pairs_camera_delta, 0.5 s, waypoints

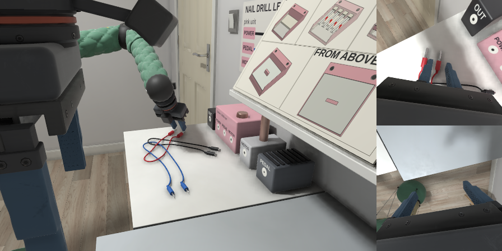R -104 56 220, 1 93 37, 25 36 -90, 110. L -35 3 991, 26 59 76, 88 17 -43, 31. Base. Camera 411, -1 -93 -37

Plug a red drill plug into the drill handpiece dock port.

R: position x=+0 y=+0 z=+0 | L: position x=-1 y=+24 z=+9 rotation rx=+0.0 ry=+0.4 rz=+0.2 | base forward=+0 left=+0 turn_left=+0.0
